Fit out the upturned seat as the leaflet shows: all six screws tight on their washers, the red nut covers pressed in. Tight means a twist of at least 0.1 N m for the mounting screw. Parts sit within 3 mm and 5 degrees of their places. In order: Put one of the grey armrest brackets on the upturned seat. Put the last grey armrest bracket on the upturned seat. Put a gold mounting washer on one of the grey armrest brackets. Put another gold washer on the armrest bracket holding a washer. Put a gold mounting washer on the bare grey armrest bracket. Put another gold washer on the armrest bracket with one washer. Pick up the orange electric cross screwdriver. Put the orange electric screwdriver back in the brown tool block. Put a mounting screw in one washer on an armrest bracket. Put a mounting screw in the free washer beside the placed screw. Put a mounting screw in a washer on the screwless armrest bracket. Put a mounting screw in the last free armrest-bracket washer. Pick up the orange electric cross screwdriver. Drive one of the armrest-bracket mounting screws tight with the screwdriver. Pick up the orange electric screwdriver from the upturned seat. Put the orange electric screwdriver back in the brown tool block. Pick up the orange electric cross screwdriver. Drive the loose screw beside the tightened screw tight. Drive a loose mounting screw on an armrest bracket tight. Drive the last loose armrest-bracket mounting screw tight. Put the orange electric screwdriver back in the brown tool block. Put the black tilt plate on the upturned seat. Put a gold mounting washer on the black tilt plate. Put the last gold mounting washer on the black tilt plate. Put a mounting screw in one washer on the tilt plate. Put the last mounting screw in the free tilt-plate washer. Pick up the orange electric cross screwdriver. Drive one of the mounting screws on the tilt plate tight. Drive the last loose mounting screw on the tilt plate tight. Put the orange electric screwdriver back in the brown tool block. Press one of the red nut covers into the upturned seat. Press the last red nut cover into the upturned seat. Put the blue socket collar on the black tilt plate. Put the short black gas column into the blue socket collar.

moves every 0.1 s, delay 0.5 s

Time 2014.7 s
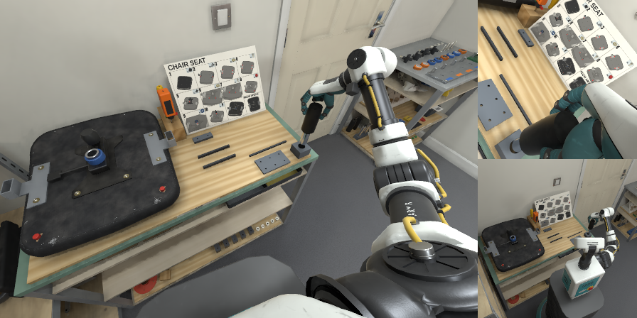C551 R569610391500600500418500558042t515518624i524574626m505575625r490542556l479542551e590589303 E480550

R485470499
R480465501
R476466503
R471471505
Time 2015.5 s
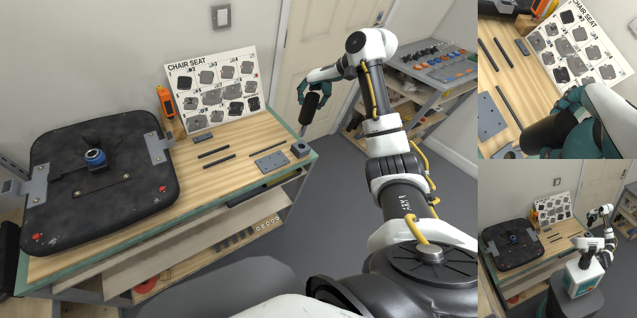C551 R563599392500600500418499558041t515518624i524574626m505575625r490542556l479542551e586588308 E480550

R462490509500499500500
R462491508
R461491507
R460491507
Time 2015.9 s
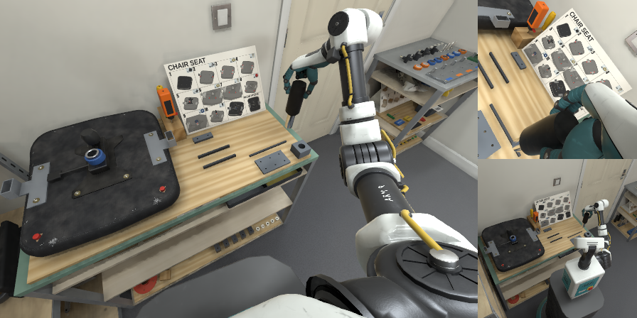C551 R549591395499600500418499557041t515518624i524574626m505575625r490542556l479542551e573587315 E480550

R461491507501499500500
R462490508
R462490508
R461489508
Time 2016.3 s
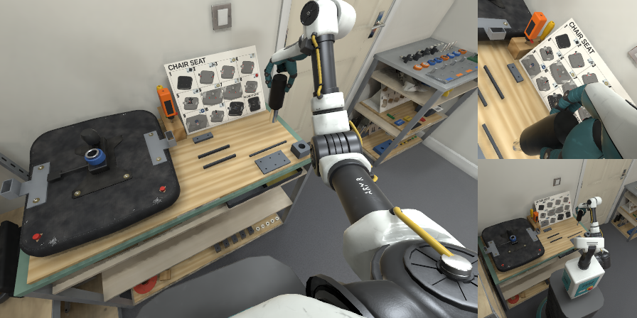C551 R534588399499600500417500556041t515518624i524574626m505575625r490542556l479542551e557585321 E480550

R461488508500499500500
R463488508
R467490507
R474493505
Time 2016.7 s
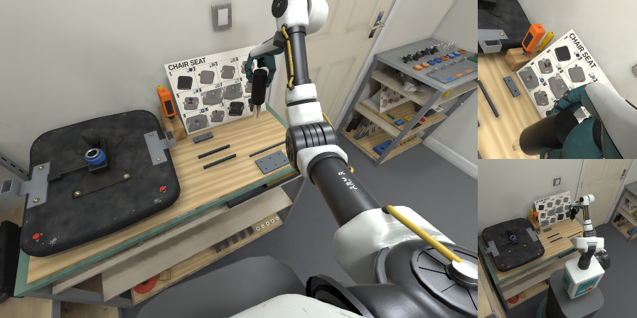C551 R519586403499600500417500556041t515518624i524574626m505575625r490542556l479542551e543581324 E480550

R481493503
R489494501
hold
R499496498501500500500
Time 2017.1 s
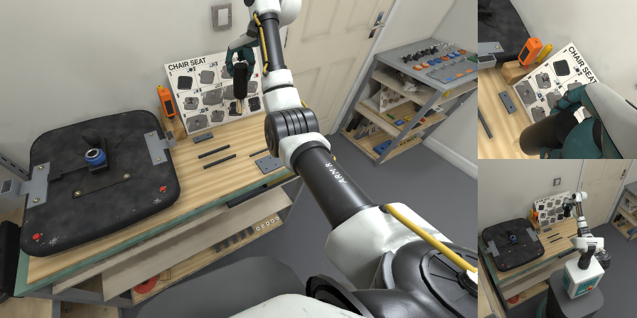C551 R504583407499600499416500555041t515518624i524574626m505575625r490542556l479542551e531573326 E480550

hold
hold
hold
B500500507
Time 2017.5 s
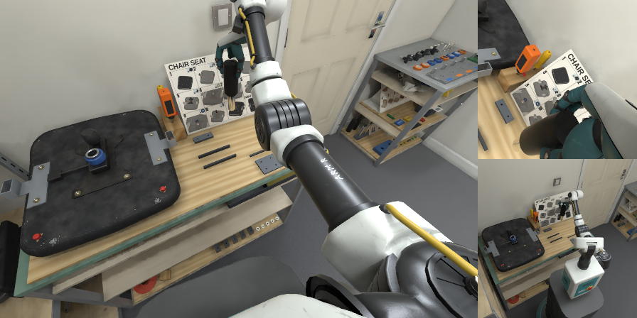C551 R495587409499600499416500554041t515518624i524574626m505575625r490542556l479542551e523573326 E480550

B500500518
B500500530
B500501541
B500501552
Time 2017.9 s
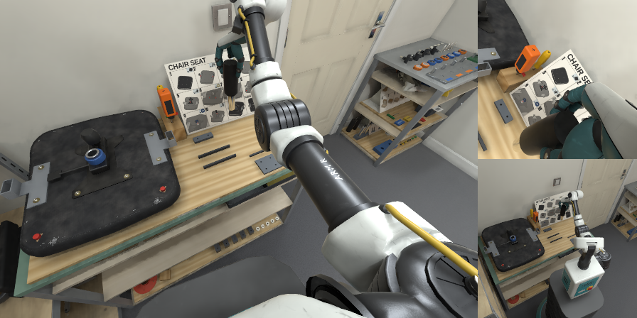C551 R497582409499600500416499555041t515518624i524574626m505575625r490542556l479542551e525568326 E480550

B500501560
B500500567
B501500571
B501501575
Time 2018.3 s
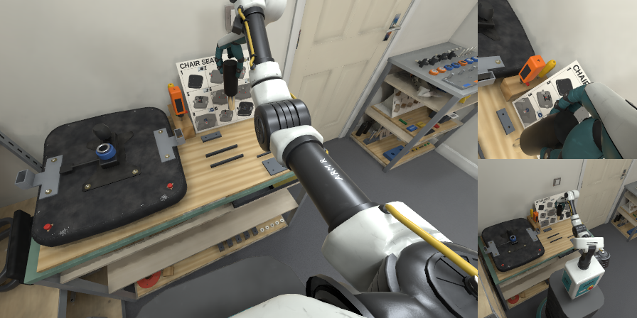C551 R491587409499600500415499553041t515518624i524574626m505575625r490542556l479542551e523573326 E480550

B500501577
B500501576
B500501574
Rt503534490i497481495m501482494r500501500 B500501568
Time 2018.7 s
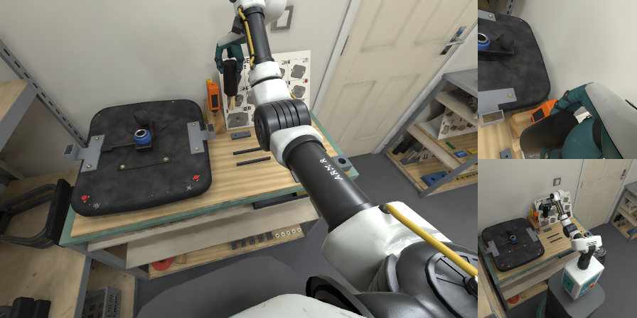C551 R489584409499600500414499552041t515518624i524574626m505575625r490542556l479542551e523570326 E480550

B500500562
B500500554
B500500544
B501501534
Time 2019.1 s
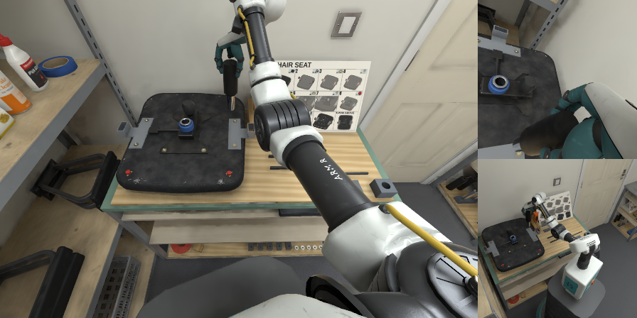C551 R488586408499600500414499551041t515518624i524574626m505575625r490542556l479542551e522572326 E480550

B501501523
B500500510
hold
hold
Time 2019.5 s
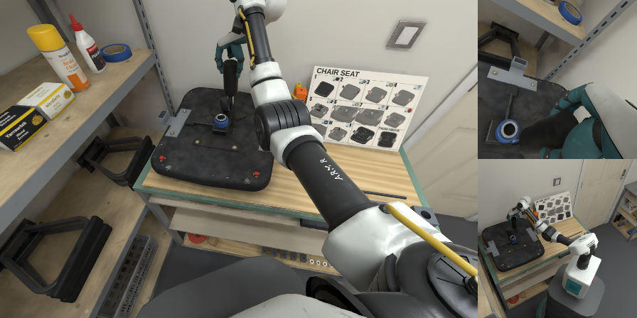C552 R492585409499600500415499553042t515518624i523574626m506575625r490543556l479542551e523570326 E480550

hold
hold
hold
hold
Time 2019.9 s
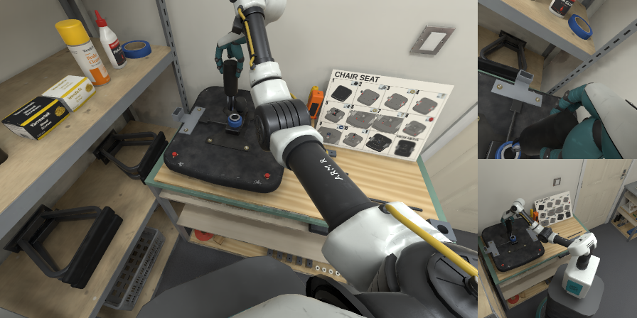C551 R490586409499600500416500555042t515518624i523574626m506575625r490543556l479542551e519571326 E480550

hold
hold
R501499497
R502501496
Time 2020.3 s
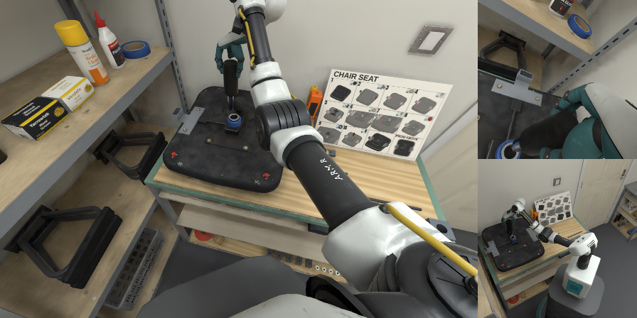C551 R490586410499600500416499555042t515518624i523574626m506575625r490543556l479542551e518571326 E480550

R504505495
R504507496
R504509496
R503509496
R501508496
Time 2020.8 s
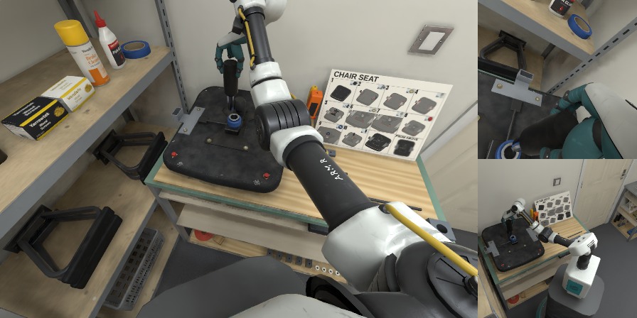C551 R490586409499600500416499555042t515518624i523574626m506575625r490543556l479542551e518572326 E480550

R500505497
R499501497
hold
hold
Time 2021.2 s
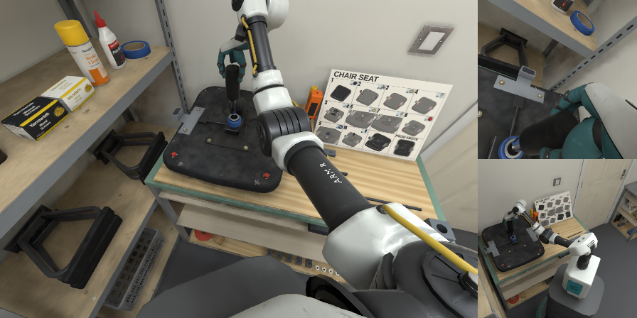C551 R492590409499600500416499555042t515518624i523574626m506575625r490543556l479542551e520576326 E480550

R499497498
R499498498
R500499498
R500499498
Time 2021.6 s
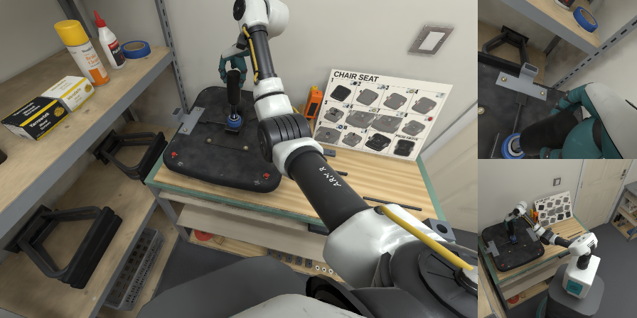C551 R492594408499600500416499555042t515518624i523574626m506575625r490543556l479542551e520579325 E480550

R500500498
R499500498
R499500498
R499500498
R499501498
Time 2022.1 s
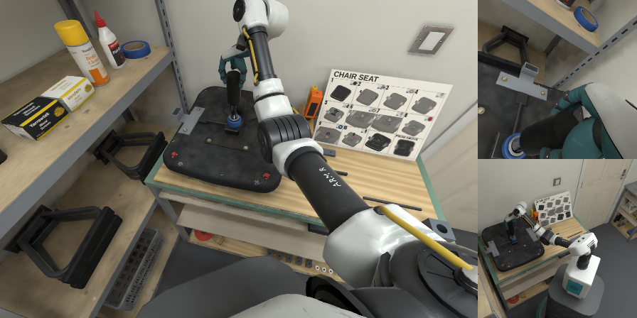C551 R492594408499600500416499555042t515518624i523574626m506575625r490543556l479542551e520580325 E480550

R499501498
R499501498
R499502498
R499502498
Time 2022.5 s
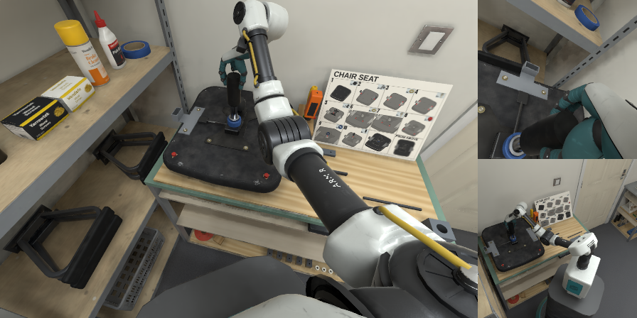C551 R492596408499600500416499555042t515518624i523574626m506575625r490543556l479542551e521580324 E480550

R499503498
R499503498
R500503498
R501503498
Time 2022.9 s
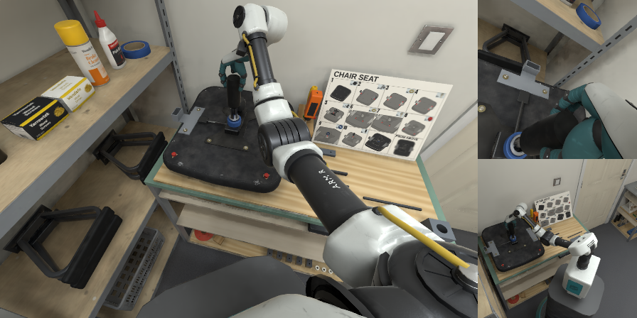C551 R492598408499600500416499555042t515518624i523574626m506575625r490543556l479542551e521581324 E480550

R501502499
R500502499
R500502498
R500504498
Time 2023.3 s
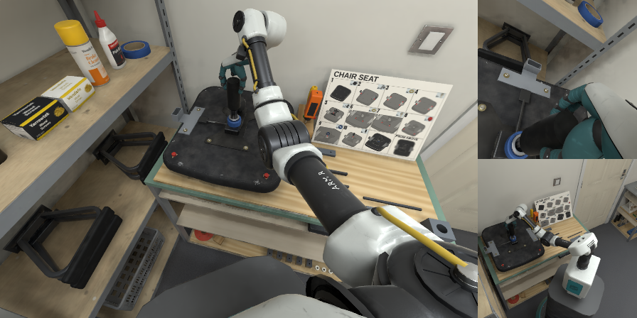C551 R492600408499600500416499555042t515518624i523574626m506575625r490543556l479542551e521583323 E480550

R499506498
R499497499500500500500
hold
hold
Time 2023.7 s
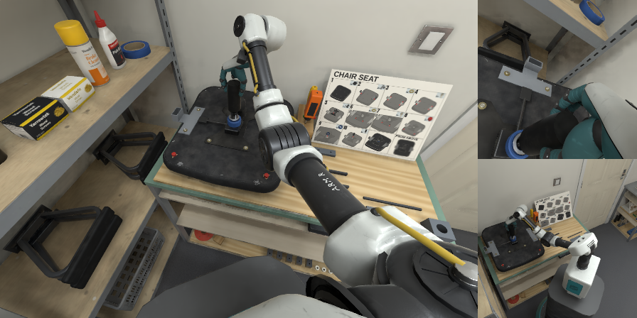C551 R492603408499600500416499555042t515518624i523574626m506575625r490543556l479542551e521584323 E480550

hold
hold
hold
hold
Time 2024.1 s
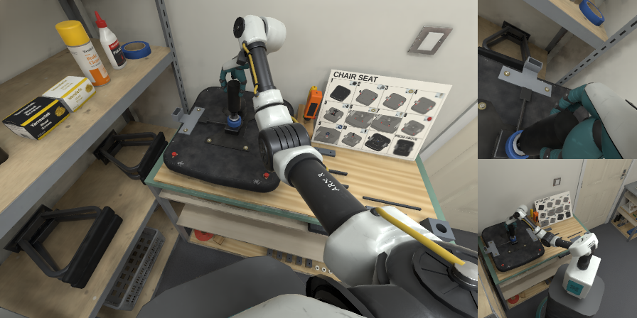C551 R492603409499600501416499555041t515518624i523574626m506575625r490543556l479542551e521584324 E480550

R499498498500500500500
R499499498
R499500498
R500501498
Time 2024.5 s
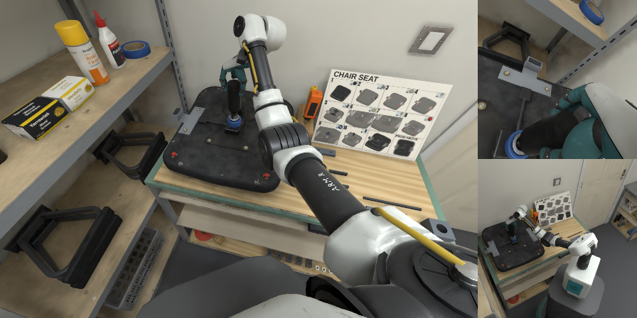C551 R492603408499600500416499555041t515518624i523574626m506575625r490543556l479542551e521584323 E480550

R500502498
R500503499
R500504499
hold
R500505499
R500506499
